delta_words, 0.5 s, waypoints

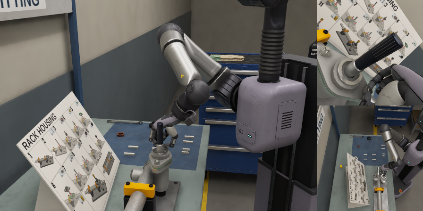R 9 435 907, 0 100 0, -96 0 28, 0, tips 14 29 89, 16 46 91, 6 37 57, -8 33 51. Base. Camera 572, 0 31 95, 100 1 0

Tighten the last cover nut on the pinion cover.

R right 2 near 1 cw 28t502505498i501495498m500500496r500501498 B500500500
